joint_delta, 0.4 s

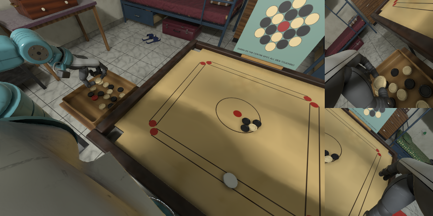R joints 85 50 -46 132 -123 105 -117, 527 -212 870, 0 0 -100, 100 0 0, 96, tips 15 -12 123, 21 106 124, 4 106 125. L joints 107 131 -98 130 78 -45 11, 347 518 767, 0 0 -100, -99 -15 0, 15, tips 18 -25 106, 17 -67 108, 6 -44 67. Torso joints 106. Camera 221 49 1144, 44 40 -81, 67 -74 0

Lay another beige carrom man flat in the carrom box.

R502499500501501502501500 L522572454371628527275497t500499499i500503499m500500501
